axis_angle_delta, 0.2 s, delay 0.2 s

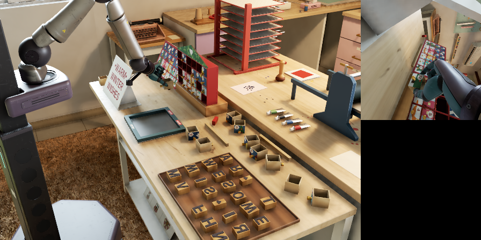R 603 -84 89, 64 -28 -71, 40 92 0, 25, tips 15 19 124, 15 73 125, 6 45 63, -10 43 56, -22 42 51. Base. Camera -401 -1379 788, 57 67 -49, 75 -66 -3

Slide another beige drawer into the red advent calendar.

position: 3.7 0.9 -0.4; rotation: -0.01 0.03 1.00 6.5; gripper: 1.0; thumb: 0.1 1.1 -0.2; index: 0.1 -1.1 -0.2; middle: 0.0 0.0 0.0; ring: 0.0 0.0 0.0; little: 0.0 0.0 0.0
base: 0.0 0.0 0.0
